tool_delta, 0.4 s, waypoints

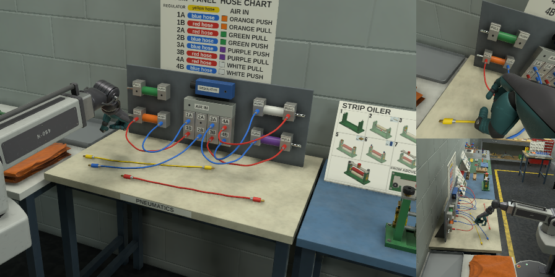R -343 596 1493, -36 92 15, 54 8 84, 6, tips 18 30 104, 18 66 105, 6 36 87, -8 31 78, -18 32 70. Base. Camera 719, 2 38 93, 100 -4 0

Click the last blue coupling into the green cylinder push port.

R480449556519499450501t500500500i500499500m500500500r500500500l500500500 B500500500
